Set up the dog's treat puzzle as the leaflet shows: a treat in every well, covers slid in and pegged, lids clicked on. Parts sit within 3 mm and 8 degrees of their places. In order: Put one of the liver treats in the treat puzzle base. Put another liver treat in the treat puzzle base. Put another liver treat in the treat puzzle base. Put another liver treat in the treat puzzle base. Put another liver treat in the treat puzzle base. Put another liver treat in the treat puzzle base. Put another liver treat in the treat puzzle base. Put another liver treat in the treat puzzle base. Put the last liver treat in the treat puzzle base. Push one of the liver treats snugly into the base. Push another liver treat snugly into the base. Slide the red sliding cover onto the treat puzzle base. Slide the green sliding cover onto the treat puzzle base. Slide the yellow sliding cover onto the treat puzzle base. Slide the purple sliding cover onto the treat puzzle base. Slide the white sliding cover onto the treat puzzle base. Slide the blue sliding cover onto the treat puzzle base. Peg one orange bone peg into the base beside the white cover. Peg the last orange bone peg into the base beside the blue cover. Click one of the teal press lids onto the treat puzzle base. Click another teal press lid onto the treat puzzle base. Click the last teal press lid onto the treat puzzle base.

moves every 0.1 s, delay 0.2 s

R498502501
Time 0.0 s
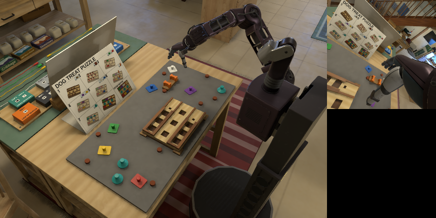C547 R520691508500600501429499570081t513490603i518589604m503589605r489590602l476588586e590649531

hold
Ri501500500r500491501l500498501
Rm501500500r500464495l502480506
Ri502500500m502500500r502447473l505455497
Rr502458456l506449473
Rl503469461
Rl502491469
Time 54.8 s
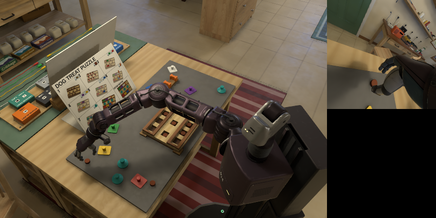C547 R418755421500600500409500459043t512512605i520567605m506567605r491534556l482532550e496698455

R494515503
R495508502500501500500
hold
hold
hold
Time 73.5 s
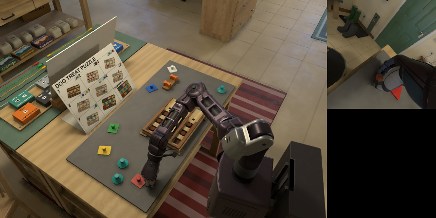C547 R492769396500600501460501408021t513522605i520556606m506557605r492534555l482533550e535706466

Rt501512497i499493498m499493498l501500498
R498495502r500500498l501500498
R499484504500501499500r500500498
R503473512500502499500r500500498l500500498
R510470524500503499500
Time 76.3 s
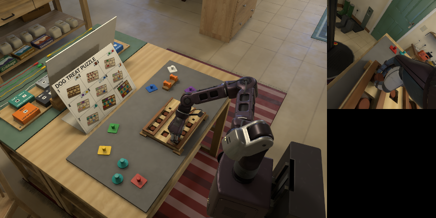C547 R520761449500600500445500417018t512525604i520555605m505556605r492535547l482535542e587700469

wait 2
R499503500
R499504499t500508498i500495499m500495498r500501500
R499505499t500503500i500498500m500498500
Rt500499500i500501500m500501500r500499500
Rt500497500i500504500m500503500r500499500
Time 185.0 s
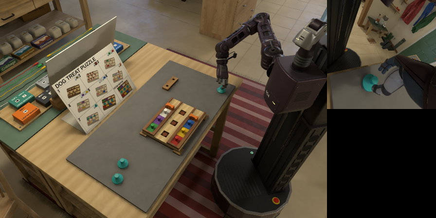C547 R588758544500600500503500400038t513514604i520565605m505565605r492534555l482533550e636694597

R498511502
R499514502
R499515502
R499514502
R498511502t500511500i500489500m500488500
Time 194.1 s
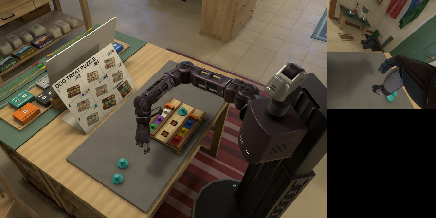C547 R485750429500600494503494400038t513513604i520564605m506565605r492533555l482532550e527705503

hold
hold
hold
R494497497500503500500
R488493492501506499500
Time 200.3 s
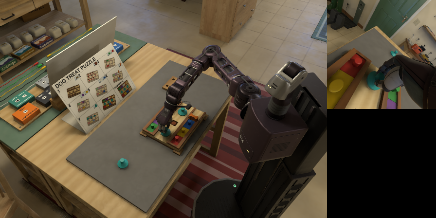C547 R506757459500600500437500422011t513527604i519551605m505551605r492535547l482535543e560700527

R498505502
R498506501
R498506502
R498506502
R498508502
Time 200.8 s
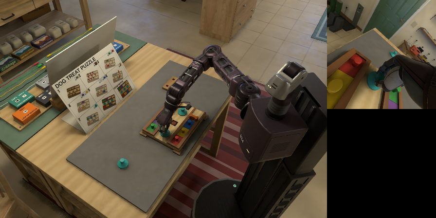C547 R506758459498600496437496422011t513527604i519551605m505551605r492535547l482535543e560700527

R498509502
R498510503
hold
hold
R499505503
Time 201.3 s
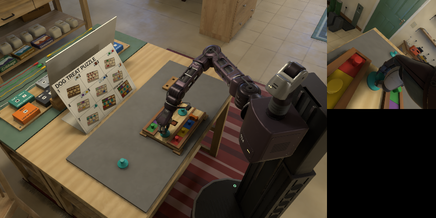C547 R505759459497600495437495422011t512526604i519550605m505550604r492535547l482535543e560700527

R499502503
R499501502
hold
hold
R498501502
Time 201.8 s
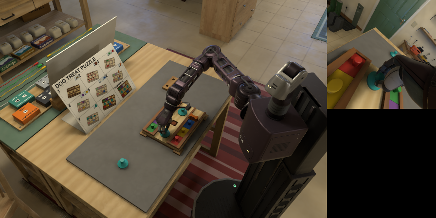C547 R505759459498600496437496422011t512526604i519550605m505550605r492535547l482535543e560700527

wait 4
R499501502
hold
hold
Rt500510497i499495498m500495498
Rt500499500i500499500m500499500
Rt500498500i500502500m500502500
R498500502t500496500i500504500m500504500
R498492502t500490500i500511500m500511500r500500501l500500501
R497483501t500489500i500513499m500514499r500498503l500498504
R490482496501500500500t500493501i500509500m500509500r500499505l500499503
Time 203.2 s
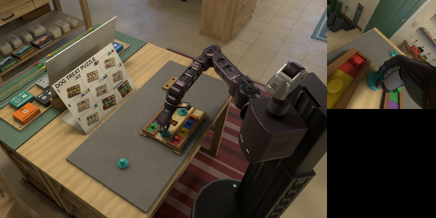C547 R506758459498600496437496422017t512524604i519553605m505553605r492535547l482535543e560700527

R481487488t500497500i500503500m500503500l501498504
R467493477501500499500r500500502l501499503
R458497468501499499500t501500500r500500502
R453500464
R453501465501500499500r500500502l500500502
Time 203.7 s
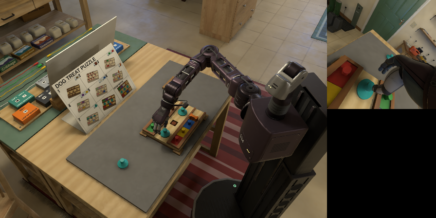C547 R498751453499600497437497422038t512514604i519565605m505565605r492534552l482533548e548699522

R452502466r500500502
R451502466501500500500l500500501
R451502466
R451501465502500500500
R454507466e468489454
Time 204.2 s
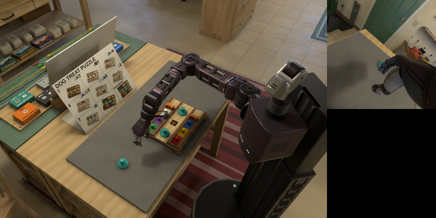C547 R478751437500600498438499422038t513514605i519564605m505565605r492534555l482533550e530700508

R457513468e472491454
R468519479
R480522489
R490516498
hold
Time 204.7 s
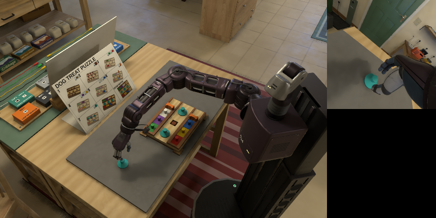C547 R459754421501600500438501422038t513514605i519564605m505565605r492534555l482533550e516700486

hold
hold
hold
hold
R496502501
hold
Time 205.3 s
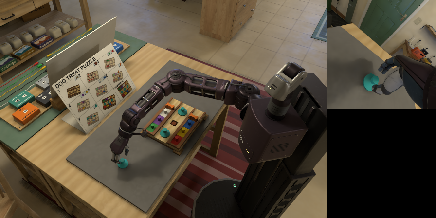C547 R457758420500600500438500422038t513514605i519564605m505565605r492534555l482533550e515703484

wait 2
R496506501
R496510501
R496514501
R496516502
R496515502
R496513501t500506500i500494500m500494500
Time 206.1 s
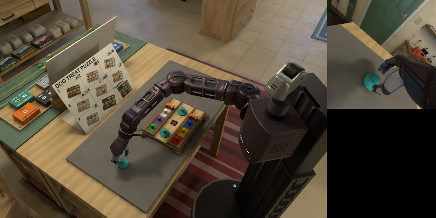C547 R457760420500600500438500422038t513514605i519564605m505565605r492534555l482533550e515704483

R496509501t500512500i500488500m500488500
R496506501t500512500i500488500m500488500
R496504501t500506500i500494500m500494500
Rt500506498i500497499m500497499l500500499
Rt501514495i499493497m500494497r500500498l500500498
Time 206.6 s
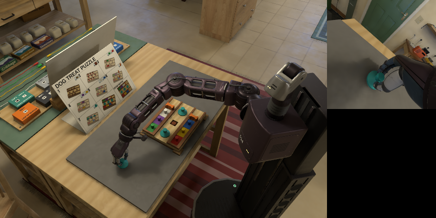C547 R456765420500600500438500422018t513524605i520554606m505555605r492534555l482533550e515707483

Rt502521492i499489496m500490495l501500498
Rr500500497l501500498
R496500501l501500498
R497491502r500500498
R499479503r500500498l500500498
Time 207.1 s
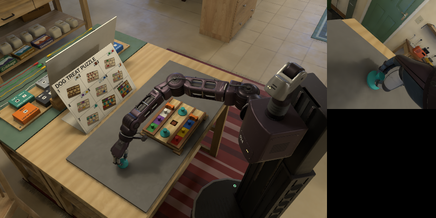C547 R456765420500600500438500422012t513528604i520551605m505552604r492534553l482533548e515707482

R505465509
R513459516r500500498l500500498
R524465526e519469537
R534478533r500501498l500501498
R539492538
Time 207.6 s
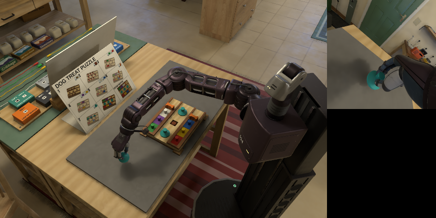C547 R459753423500600500438500422011t513528604i521552605m506552604r492533550l482533545e517700488

R539499540
R539502542
R539502542t503518493r500501499l500501499
R541503542
R543503543
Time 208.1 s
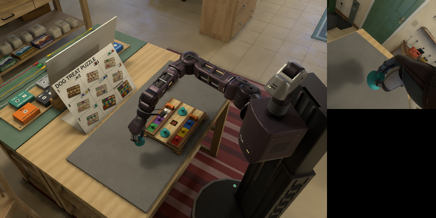C547 R478747440499600500437500422011t513528604i521552605m506552604r492534548l482534543e532696509

R543503543
R541503542
R541503542
R540505541
R539512539
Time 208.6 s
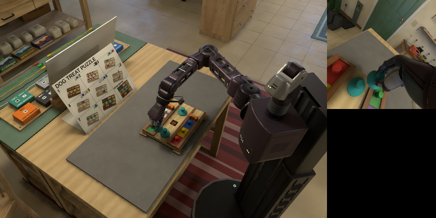C547 R499747460499600500437500422011t514528604i521552605m506552604r492535547l482535543e557698526

R534520533
R522525522e540507503
R509524511
R501518504
R499511503
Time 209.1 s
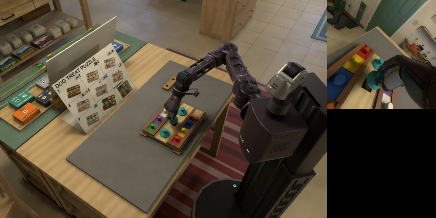C547 R517753476500600500438500422011t514528604i521552605m506552604r492535547l482535543e581700532

hold
R499502502
hold
hold
hold
R498502502498500503500
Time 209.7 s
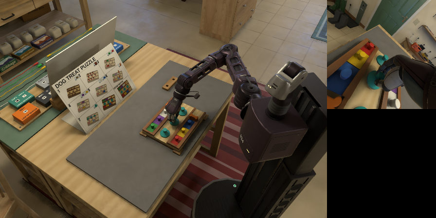C547 R517757477500600500438500422011t514528604i521552605m506552604r492535547l482535543e581701532

R499503503496500506500
R499504503496500505500
R499504502
R498505502
R498506502t501518493i497489496r499501499
R498507502
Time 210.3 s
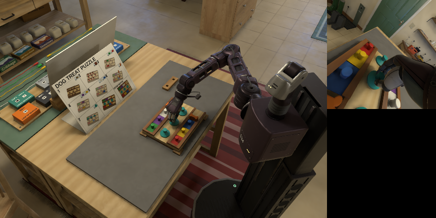C547 R517758477494600496438493422011t514528604i521552605m506552604r492535547l482535543e584702532

R499507502
R499508502
R499509502
hold
hold
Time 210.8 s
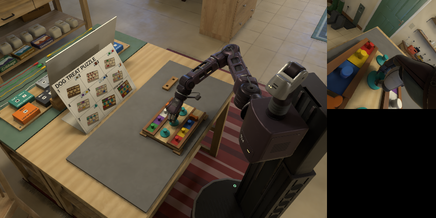C547 R517759477494600496438493422011t513528604i519551605m505552604r491536547l482535543e584701532

R499504502
R499501502
R499500502
R499499502
hold
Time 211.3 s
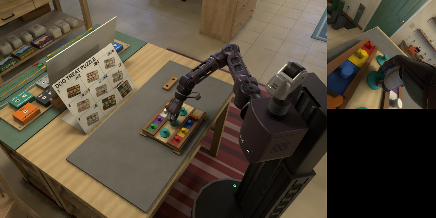C547 R517759477494600496438494422011t513527604i519551605m505552604r491536547l482535543e584701532

hold
hold
R498501502t500510497i499494498m500496498
Rt500501500i500501500m500500501
R498504502t500498500i500502500m500502500
R498502501t500496500i500504500m500504500
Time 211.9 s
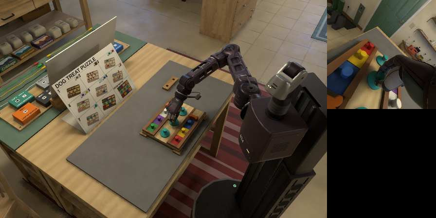C547 R517758477494600496438494422012t513527604i519552605m505552604r491536547l482535543e584701532

R499497501t500489500i500510500m500511500r500500501l500500501
R499490501t500488500i500511500m500512500r500498505l500498504
R499481502t500492500i500507500m500507500r500499504l500499503
R500474502t500495500i500504500m500504500r501498504l501499505e520504500
R506463500t500486500i500514500m500513500r500499504
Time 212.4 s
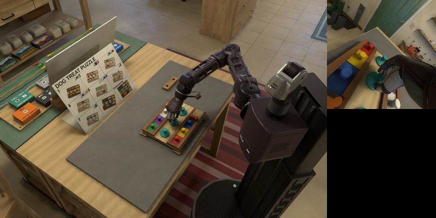C547 R517757477494600496438494422032t513517604i520562605m505562605r491535548l481534544e584701532

R513456496t500476499i500522500m500525500r500500504l501499503
R517455494t500479499
R515462495m500512500l500500501
R508477497i500504499r500500501
R502492500
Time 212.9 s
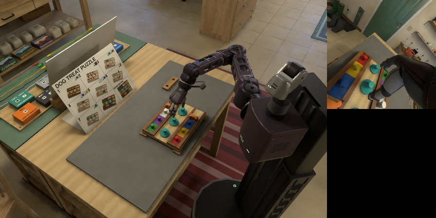C547 R522738476494600496438493422079t513494604i520585605m505586605r492534555l482533549e591702532

hold
hold
hold
R491498503500500499500t500516501i500488501m500488500
R485497505501500498500
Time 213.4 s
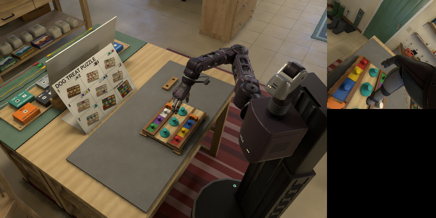C547 R525732475494600496438494422081t513490603i520589604m505590605r492534556l482533550e592702532

R481507507502500497500t500514501i500488500m500489500
R482522506502500497500t500512500i500490500m500488500
R487539505502500497500t500506500i500489500m500488500e497503499
R491549503502500497500t500505500i500496500m500493500
R495545502t500503500i500496500m500495500
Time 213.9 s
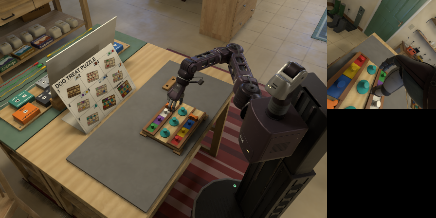C547 R518736477498600499438498422049t513510605i520571606m505572606r492534556l482533550e586700532

R498534502t500503500i500499500m500498500
R499518502t500510498i500494499m500495498r500500498l500500499
R499509502t500503499i500498499m500497499r500500499l501500500
Rt500498500i500499500m500500501r500500501
Rm500502501r500500501l500500501
